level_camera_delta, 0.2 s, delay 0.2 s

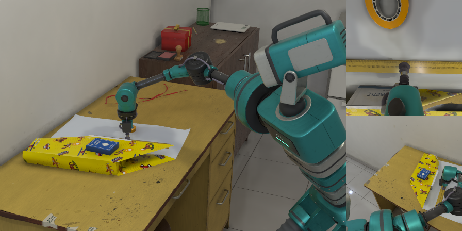R -158 865 1718, 0 100 0, 100 0 4, 0. Camera 869, 1 40 91, 100 -1 0

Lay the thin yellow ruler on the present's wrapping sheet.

R500497500500500500540
